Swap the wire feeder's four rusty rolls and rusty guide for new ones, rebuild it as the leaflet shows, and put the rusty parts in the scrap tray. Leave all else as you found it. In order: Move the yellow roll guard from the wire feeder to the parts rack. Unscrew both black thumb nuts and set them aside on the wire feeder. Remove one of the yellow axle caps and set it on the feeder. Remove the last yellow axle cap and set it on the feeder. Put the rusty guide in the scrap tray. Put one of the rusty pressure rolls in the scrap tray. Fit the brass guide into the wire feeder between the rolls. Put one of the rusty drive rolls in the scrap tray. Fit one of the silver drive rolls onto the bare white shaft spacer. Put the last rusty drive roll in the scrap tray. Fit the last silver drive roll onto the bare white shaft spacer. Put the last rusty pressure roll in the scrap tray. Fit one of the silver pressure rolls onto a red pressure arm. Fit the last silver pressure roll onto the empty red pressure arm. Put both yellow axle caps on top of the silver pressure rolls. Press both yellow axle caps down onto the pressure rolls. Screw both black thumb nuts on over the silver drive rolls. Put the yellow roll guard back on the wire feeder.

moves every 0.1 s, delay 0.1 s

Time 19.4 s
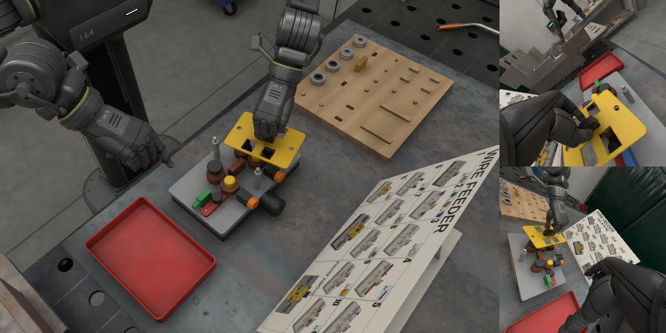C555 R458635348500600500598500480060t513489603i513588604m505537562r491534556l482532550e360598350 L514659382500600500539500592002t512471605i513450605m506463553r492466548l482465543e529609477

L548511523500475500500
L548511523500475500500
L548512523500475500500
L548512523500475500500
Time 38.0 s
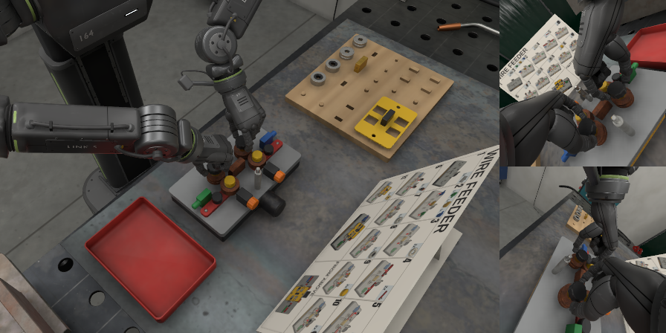C555 R484671369499600499594502534019t512518604i516563606m506537553r492535547l482535543e395600349 L498670386500600501457500590020t513483605i514438605m505463553r492465548l482465543e520589465

R498498503501550499500i498503499m500498506r500499505l500498504e501488503 L500500502500552501500t500503500i499498500m500500505r500501503l501502503
R499498502500549498500i497500499m500499506l500499503e503511498 L500499502500550501500m500500505r500501506l501502505
R500498500500549498500m500500505r500500503l501499505 L500498499499548501500m500500505e510516513
R501498499499549497500r500500502 L500497498498547500500m500500504l500501503e517543514
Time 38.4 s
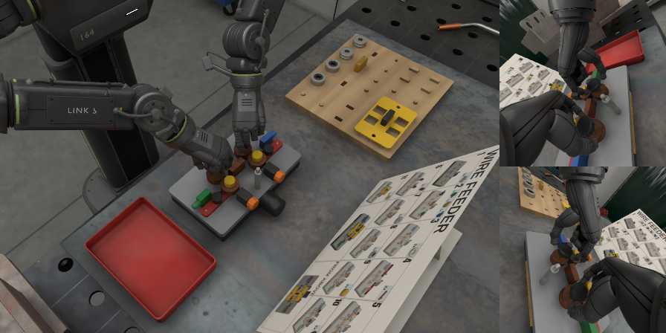C555 R484670370499600500598501480023t513515604i513565605m506536560r492534552l482533547e395598349 L498670386501600502512498599024t513486604i513436605m505463559r492466553l482467548e523590471

R501498500499550498500t500504500i499498500m500501503r500500504l500500504 L500499499498549501500t500496500i500502500m500500504r500500502l500500502e520565512
R501499502499557500500t500505500i500496500l500500502e539501513 L501499501499557501500t500495500i500504500m500500502l500500502
R501499502500562500500i500496500e550484524 L501499502499562502500t500495500i500504500
R500499501499556500500t500504500i500496500e551475530 L499499502499556502500t500496500i500504500
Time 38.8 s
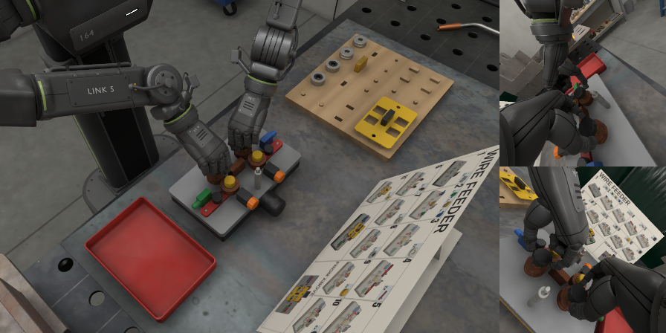C555 R484670370500600501569501428018t512518604i513561605m506537563r492534556l482533550e405598352 L499670386502600501566498575018t513482605i513438605m505463562r492466555l482467550e528609472

R499498500498541500500t500499500i500496500e540471529 L498499501499541502500t500496500i500499500
R499498500498516500500i500496500 L498499501499516501500t500496500i500499500
R498499501499491501500i500496500 L499499500500490500500i500505499
R498499500500464501500t501503500i500499500 L499500500500463499500t500489497i501513497m500500498r500500498l500500498
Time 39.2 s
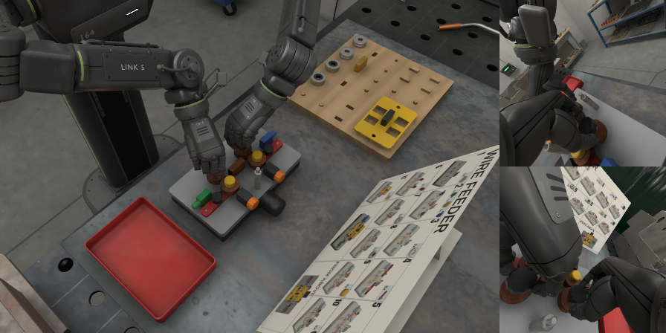C555 R485670370501600499546499411018t512517604i513558605m506537563r492534556l482533550e414591359 L499670386500600500585500553016t513479605i513438605m505463562r492466555l482467550e527615469

R498499500500445500500t501511498i501492498m500500498r500500498l500500499 L498499500500445499500t501483494i502519495m500500497
R498499500500438500500t502518496i503484495m500500497l500500498 L498499500499439500500t502481494i503519495r500500497l501500498e499454515
R498499500500439499500t501521494i503480493r500500497l501500498 L498498501499440501500t502481494i503519495m500500497l501500498e494452506
R498499500501443500500m500500497l501500498e470506488 L498499502499445501500i502519495r500500498e495471500
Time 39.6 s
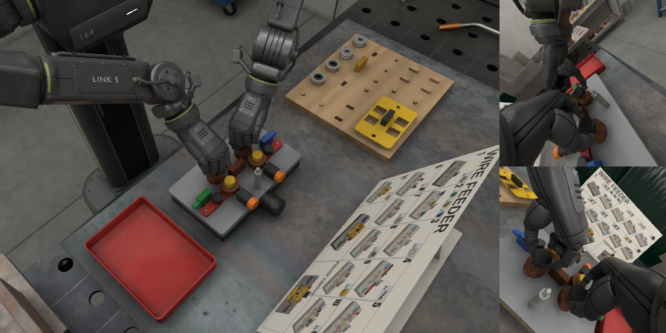C555 R484670370499600499589500454015t514520604i513558605m506537560r492534554l482533549e402592353 L499670386501600501538499593013t513478604i515441605m505463559r492466553l483467548e527602474

R498499500501446500500i503479493r500500498l501500498 L498499502499447501500m500500497r499500498l500500498e498495497
R499499500501449499500m500500497r500500498l500500498e485511492 L498498501498449500500i501519494r499500498l500500498
R500499500500449498500t499518495r499500498l500500498e487532488 L499498500498448500500
R500499500500448498500e487556484 L499498500499446500500t504481494m500500498r500500498l500500498
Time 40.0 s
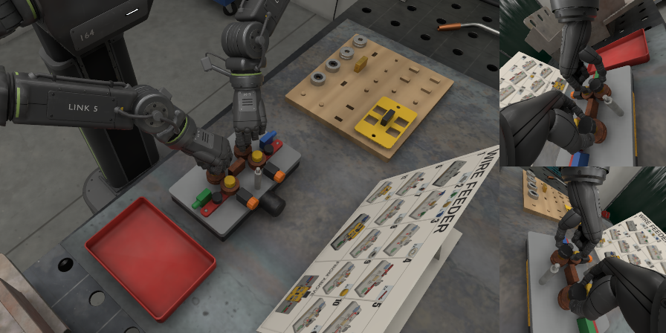C555 R484670370499600499599501511014t514521604i513558605m506537557r492534551l483533546e396595350 L498670386500600500481500598013t512478604i513440605m505463556r491467550l482467546e527601473

R499499500501444499500i503478492m500500498r500500498l500500498 L499498499499443500500e487497466
R498499499502438500500 L499499499500438499500e475481452
R498499500502433500500i502479493m500500498r500501498l500501498 L499499500500434499500m500499498r500499499l500499499e460465442
R498499500503439499500e534528508 L499498500501440498500e454460444
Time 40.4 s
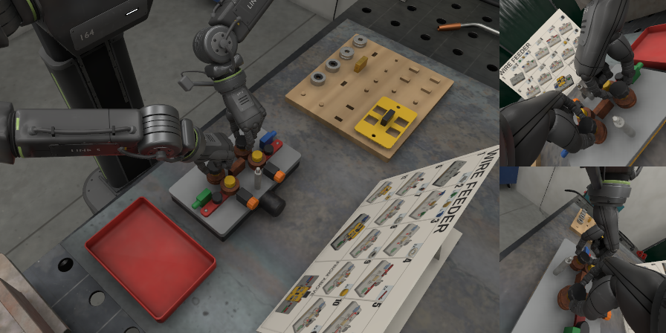C555 R484670370499600498572502569014t514521604i512558605m506537555r492534549l482533544e397612348 L498670386499600500425499566013t513478604i513441605m505463554r492466549l482467544e520597460

R498499500503452499500t499515496i503481495m500500498 L500498500501452498500t503483495i501516496e457465456
R499499500502477499500t500506499i502492499m500500499 L500498500501476498500t501493499i500507499m500501500
R499499501501501499500t500499500i501499500m500500501r500499501l500499501 L500498501500500499500t500501500i500499500m500501501r500501501l500501500e490487495
R499499501500529500500t500498500i500500499 L500498501500528500500e507491516
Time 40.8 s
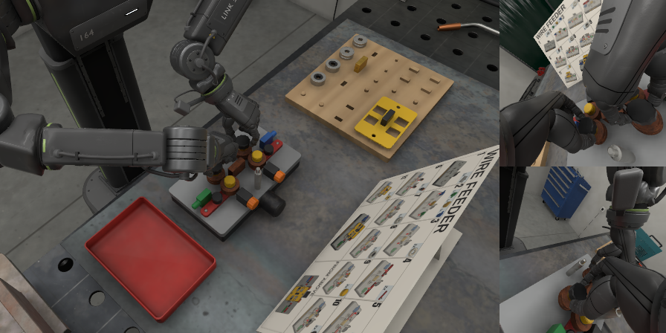C555 R484670370500600500543499590015t513521604i513560606m506537554r492535549l482534544e404616349 L498670386500600500406501535015t512480605i513441605m505463553r492466548l482466544e510588450

R499499501499550500500t500497500i500500499 L500499501501550500500t501501500i501498500
R499499501500561500500i500501500e470468494 L499499502501560500500t500501500i501497500
R500498502500561499500t500495500i500502500e481452501 L499499503500561500500t499502499i500496500e530512544
R500498502501558499500i500502500m500500504r500500503l500500501 L500499503499558500500t499502499i500499500e530519543
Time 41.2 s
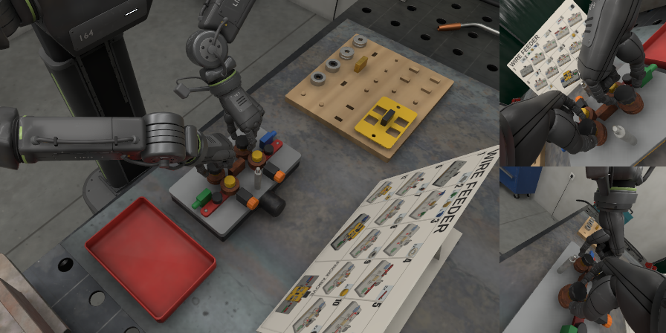C555 R484670369499600499586501552020t513518604i513563606m506537555r492534549l482533545e395607348 L498670385500600501440500580019t513482605i514437605m505463554r492467549l482467544e516586461

R499498502501554499500m500500505l500501503e502453510 L500500502499555500500t500504500m500500502r500500501l501500501e525520536
R498499503501551499500i500501500m499500505r500499503l500500503e502481505 L501500502500553501500t500503500i499500500m500500505r500500503l501501502
R498499502501549499500t499499500i500499500m499500504r500500502 L500500501500551501500m500500505l500500504e506502514
R499498500500549498500i500499500r500500502l500500501e508512499 L500498499499549501500m500500505l500500503e510515513
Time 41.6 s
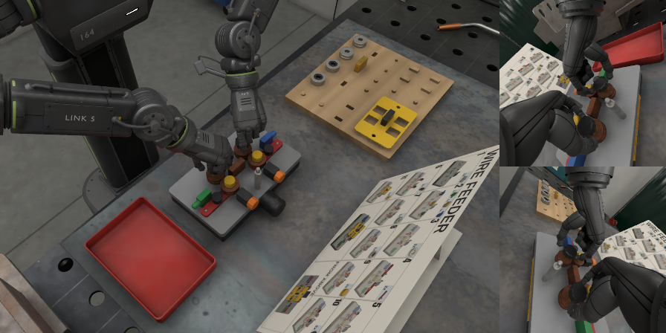C555 R484671370498600500600502496023t513515604i513565605m505537561r492533553l482533547e395597350 L498671386500600502497498600023t513486604i513436605m505463558r492467551l482468546e522590470

R501497499500548498500l501500501 L500497498498547500500r500500502l500500502e517540514
R501498501499549498500t500502500i500498500r500500502l501500502 L500498499498547501500t500498500i500502500m500500503r500499504l500500503e520562513
R502499501499555499500t500505500i500495500 L501500501499554501500t500495500i500505500
R501499502499562500500i500495500e546497518 L501500502500561502500
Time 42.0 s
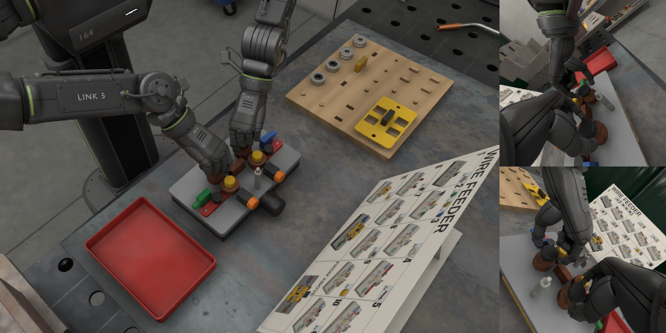C555 R484670370500600500583500444021t513516604i513563605m505537562r492533555l482533549e401599351 L498670385502600501548498588020t513484604i512438605m505463562r492466555l482467550e527604474

R500499501499558500500t500504500i500495500l500500501 L499499502499558502500t500496500i500505500
R499499501499545500500t500499500i500495500 L498499501499546502500t500497500i501500500
R499499501499520500500i500495500e518498509 L498499501499521502500t500497500
R499499501499496501500i500494500 L499499501499496501500t500499500i501503500
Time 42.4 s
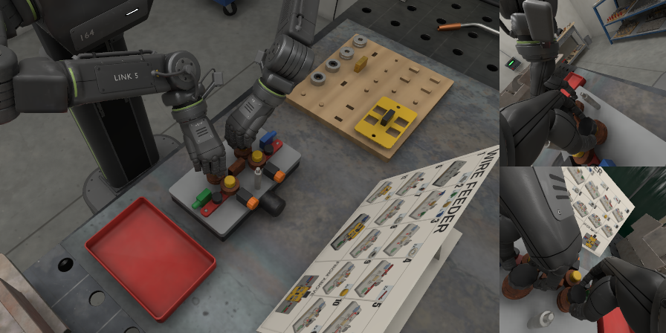C555 R484670370501600500543500410018t512517604i513558606m505537562r492533555l482533550e412598355 L498670386500600500586500550017t513481604i513439605m505463562r492466556l482467550e527616468

R498499501500469501500t502507499i501493498 L499499501500468499500t500492498i501512497m500500499r500500498l501500499
R498499501500448501500t502516497i502486496m500500498r500500498l500500498e463500484 L499499501500448498500t501484496i502520495m500500497l501500498e504468521
R498499501500439500500t502523494i504479492m500500497 L499499501500439499500t502481494i503522493r500500497
R498499501500439499500t500521494i503479492r500500497l501500498e461499487 L499499501499439500500m500500497l501500498
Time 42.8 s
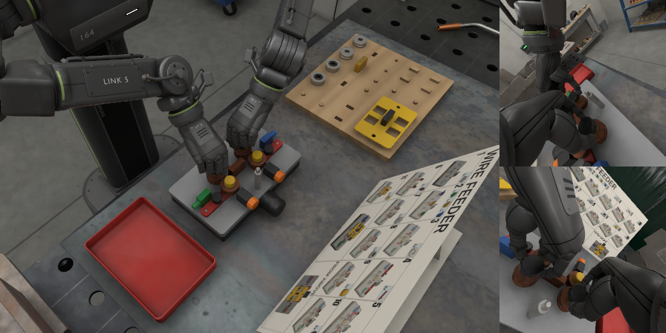C555 R484670370499600500577500437015t514519604i514557606m505537560r492533554l482533549e403597352 L498670386502600501556498583014t513479604i514441605m505463560r492466554l482467548e528608474

R498499501500442499500i503477491m500500497l501500498 L498499502498443501500t502481494m500500497r500500498l501500498e495468502
R498499501501445500500i502477492r500500498 L498499502498446501500r500500498e498492498
R498499500501447500500i503477492m500500497r500500498l500500498 L498498501498448501500t504482495m500500497r500500498l500500498
R499499500501448499500 L499498501498447500500
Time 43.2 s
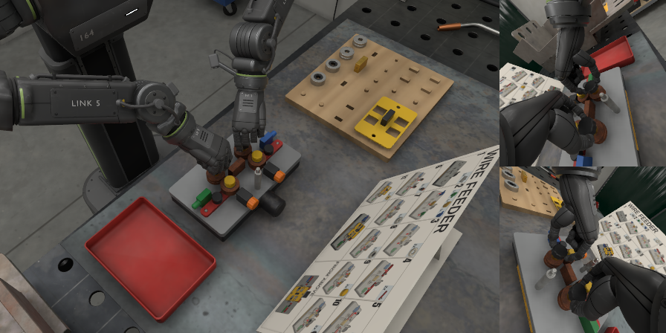C555 R484670370498600500600502495014t513521604i512558606m505537557r492533552l483533547e396595350 L498670386500600501497499600013t511478604i515441605m505463557r492466551l483467546e527601474

R500499499500448498500t501517495m500500498r500500498l500500498 L499498500499446499500m500500498r500500498l500500498
R499499499501447498500m500500498r500500498 L499498500499445499500i500521493m500500498r500500498e487499466
R499499499501441499500 L498499500500441499500e478483456
R499499500502435500500t498518495m500501498r500501498l500501498 L498499500500436499500t504481494m500499498r500499498l500499499e463465445
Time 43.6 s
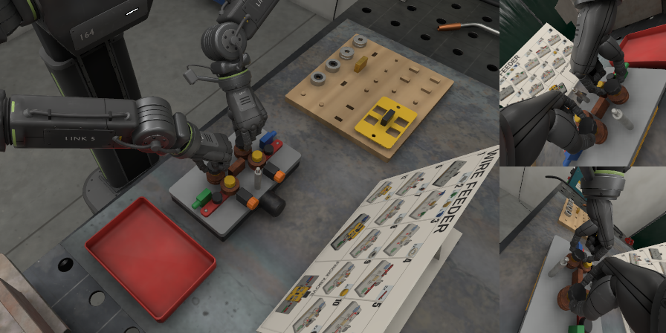C555 R484670370499600499586501551014t514521604i512558606m505537554r492533549l482533545e395606348 L498670386499600500440500580014t514479604i512442605m505463554r492466549l483467544e524601465

R499499500502437499500 L499499501500439499500e455459444
R498499501503449499500t497517495i504477492 L499498501500449498500t503482495i503519495e456463453
R498499500502471499500t499508498i502489497l500500501 L499498501501471498500t501491498i501509498e469473472
R499499500501496500500t501500500i500499500m500499501r500499501 L499498501501496499500t499500500i500500499m500501501r500501501l500501501
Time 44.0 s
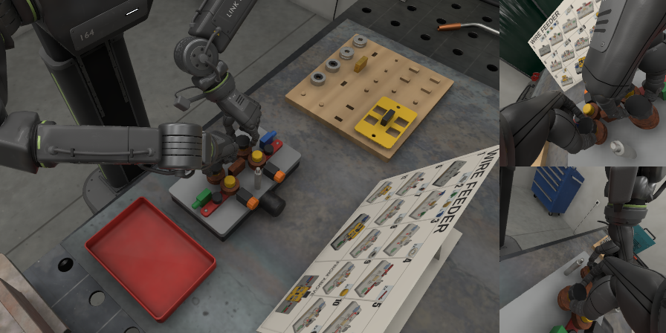C555 R484670370500600500542500591014t513521604i512559606m505538553r492534548l482534543e404615349 L498670386500600499406500534015t514479604i512441605m505462553r492465548l482466544e511589450

R499499500500523500500t502499500i500501500e484493495 L500499501501524499500t500501500i500499500
R499499501500547501500t501498500 L500499501500547500500t500501500i500499500
R499499501500560500500t501497500i500501500e470467494 L499499502500559500500t500502500i500498500
R499499501500562499500t500496500i500501500 L499499502500561500500t499503500i500497500e529510544
